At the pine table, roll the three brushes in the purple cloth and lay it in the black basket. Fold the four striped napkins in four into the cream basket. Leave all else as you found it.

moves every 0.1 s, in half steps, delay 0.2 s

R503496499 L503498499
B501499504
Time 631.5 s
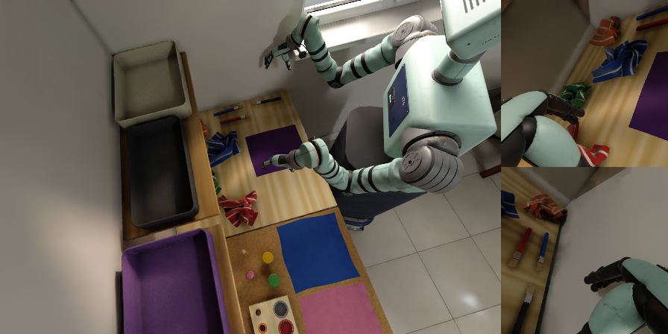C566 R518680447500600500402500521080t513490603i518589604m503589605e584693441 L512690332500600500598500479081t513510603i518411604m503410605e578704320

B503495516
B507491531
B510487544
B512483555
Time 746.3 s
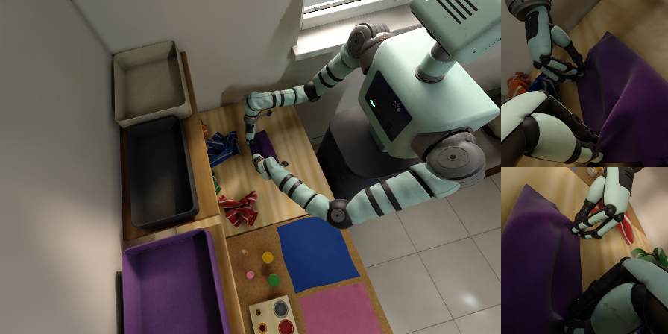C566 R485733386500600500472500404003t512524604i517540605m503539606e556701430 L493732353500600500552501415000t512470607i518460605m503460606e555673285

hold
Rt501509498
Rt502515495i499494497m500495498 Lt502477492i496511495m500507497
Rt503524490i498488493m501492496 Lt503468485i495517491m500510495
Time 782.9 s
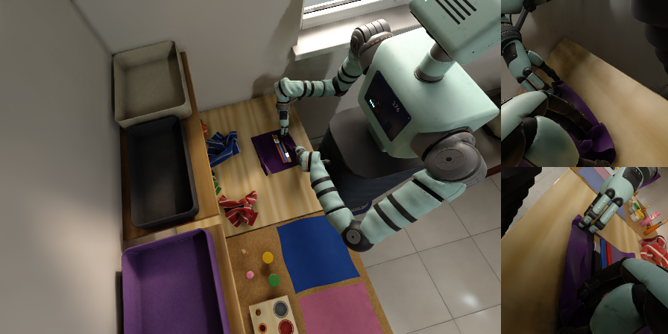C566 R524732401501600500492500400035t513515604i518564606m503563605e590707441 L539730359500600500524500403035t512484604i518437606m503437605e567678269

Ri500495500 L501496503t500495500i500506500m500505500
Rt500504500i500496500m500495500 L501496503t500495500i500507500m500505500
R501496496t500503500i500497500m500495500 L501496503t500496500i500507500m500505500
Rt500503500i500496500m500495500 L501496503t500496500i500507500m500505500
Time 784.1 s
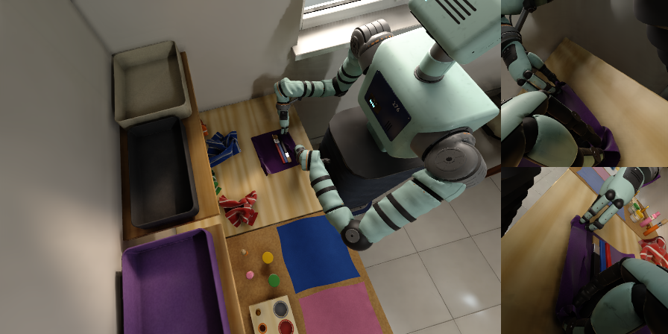C566 R524732400501600500492500400010t513526604i518550605m503547605e590707441 L538729360500600500524500403002t513471605i518459605m503454606e567678270

Rt499504500i500495500m500495500 Lt500493499m500506499
Rt500504500i500495500m500495500 Lt500492499
Rt500504500i500495499m500495500 Lt501489496i498507497m500504498
Rt500504500i500495499 Lt502478491i497514493m501507496
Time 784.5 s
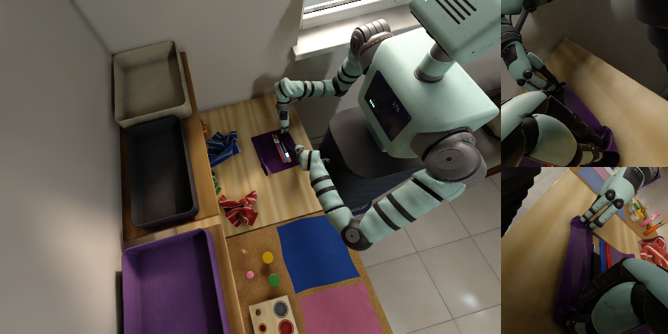C566 R524732400501600500492500400000t513530604i518545606m503542605e590707441 L538730360500600500524500403000t513469606i519459605m503460606e567678270

R503496499t500505500i500495498 L500496500t504468484i496521489m501510494
R501490498t500506500 L498488499t504467483i496522488
R498486499t500507499 L497482497
R496484499t501509497i499495498m501497498 L495480496
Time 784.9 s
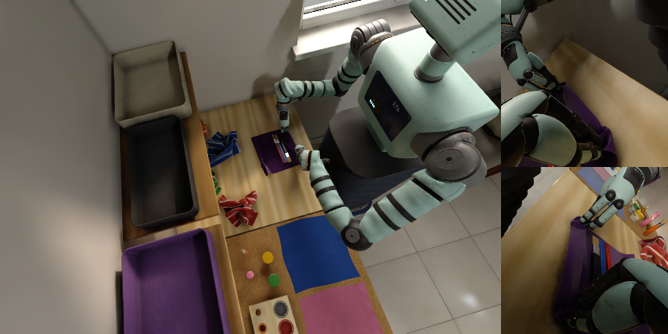C566 R524732400501600500492500400000t512532605i518542605m503539606e590707441 L538729360500600500524500403000t512467605i519459605m504462605e567677270

R496482499t502520491i498487495m501493496 L492480497
R496482499t504530484i497481490m502490493 L492480497m500510494
R496482499t504530483i497480489 L492480497
R492482497t504529484 L491480497
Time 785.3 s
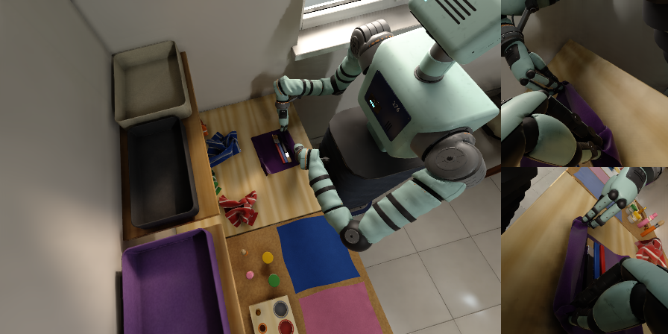C566 R523729400501600500492500400000t512535605i518542605m503537605e587706442 L537725360500600500524500403000t512467605i519460605m505462605e565675269

R489482496 L487480496
R489482496 L485482495m501509494
R489482496e480498497 L485482495
R487482496 L485480495
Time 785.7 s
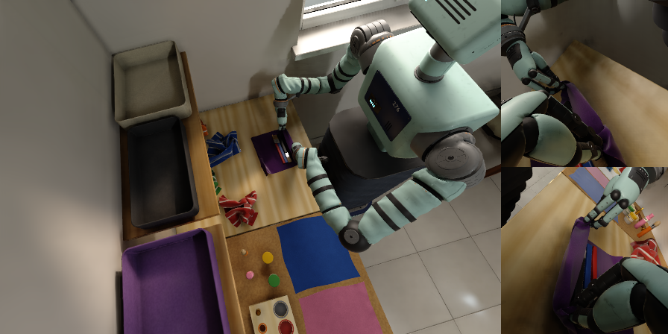C566 R521725399501600500492500400000t512536604i518541605m503536604e583706444 L534721359500600500524500403000t512467605i519460605m504462605e563672268

R489482496 L487482496
R494488498
L500496500
hold
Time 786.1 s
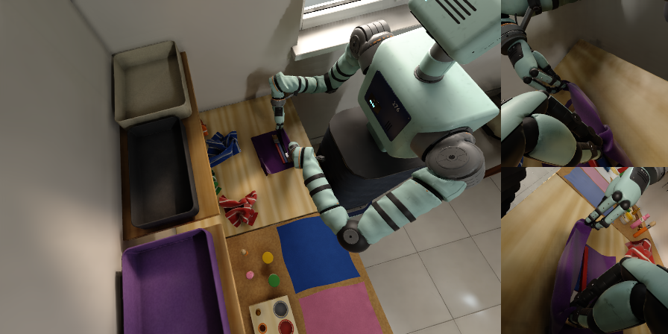C566 R518722398501600500492500400000t512536604i518541605m503536604e579705445 L530718358500600500524500403000t512467605i519460605m503462605e561669268

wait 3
R501498498
hold
R503496499
hold
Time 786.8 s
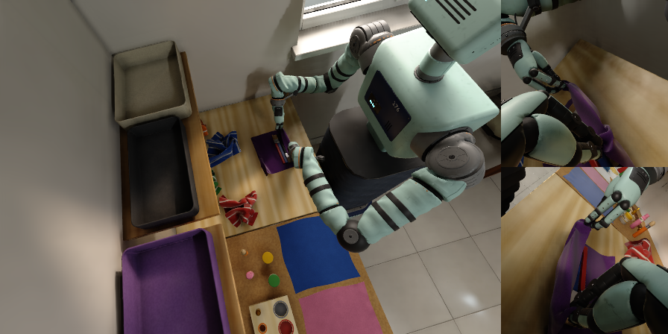C566 R518722398501600500492500400000t512536604i518541605m503536604e579705445 L530718358500600500524500403000t512467605i519460605m503462605e561669268

R503498499
hold
R496498499 L495498496500498500500
R488500498500504500500 L488502492500494500500
R482500498500506500500 L482504490500492500500
R480500497499506502500 L480502489502490501500
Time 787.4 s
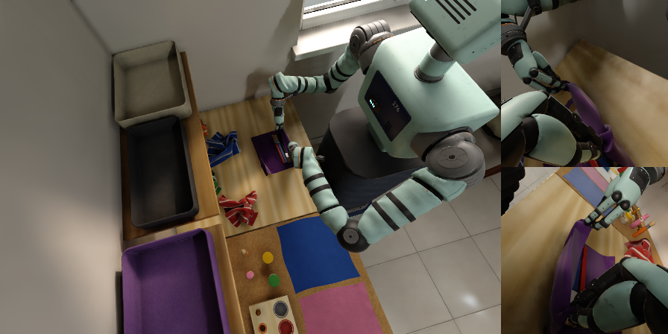C566 R517722398501600500492500400000t512536604i518541605m503536604e578705444 L530718358500600500524500403000t512467605i519460605m503462605e561669268

R479500499499506502500 L480502489502490501500
R481500500500506500500 L480502489499490502500
R482504498500506500500e489504482 L482506490499492502500
R484508497 L485510493500494500500
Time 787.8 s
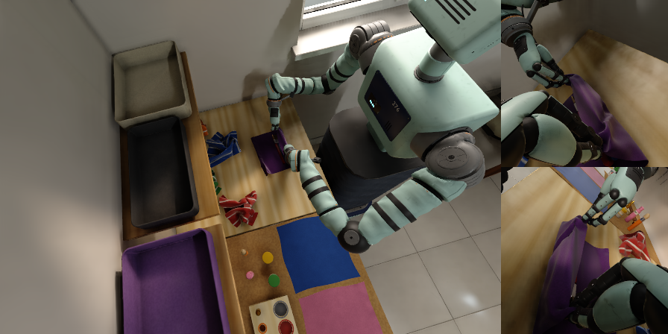C566 R512723398500600499488499401000t513536604i518541605m503536604e576705443 L525720356500600501531501405000t512467605i519460605m503462605e561669268

R487510496501504503500 L487512494500494500500
R486510497 L487512494500494500500
R486510497500502500500 L488512492499494502500
R486510497500504500500 L487512494499494502500
